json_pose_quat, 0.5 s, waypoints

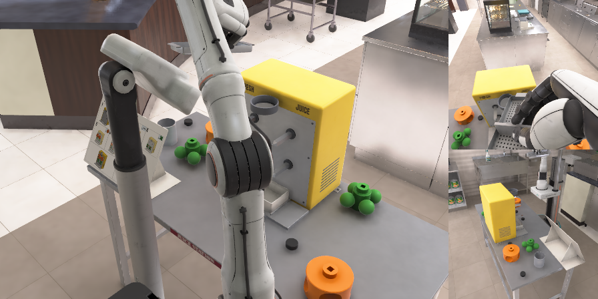R 402 429 724, 16 53 -83, 89 -45 -11, 1, tips 21 54 177, 34 76 178, 9 77 178, -15 61 79, -31 59 72. Base. Camera -381 -370 1135, 59 58 -56, 69 -72 -1
{"arm": {"position": [0.402, 0.429, 0.724], "rotation": [0.195, -0.823, -0.489, -0.214], "gripper": 0.001, "thumb": [0.021, 0.054, 0.177], "index": [0.034, 0.076, 0.178], "middle": [0.009, 0.077, 0.178], "ring": [-0.015, 0.061, 0.079], "little": [-0.031, 0.059, 0.072]}, "base": [0.000, 0.000, 0.000]}

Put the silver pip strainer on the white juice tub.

{"arm": {"position": [0.454, 0.492, 0.542], "rotation": [0.092, -0.921, -0.235, -0.298], "gripper": 0.000, "thumb": [0.023, 0.068, 0.172], "index": [0.032, 0.069, 0.175], "middle": [0.008, 0.071, 0.175], "ring": [-0.015, 0.060, 0.080], "little": [-0.030, 0.059, 0.073]}}
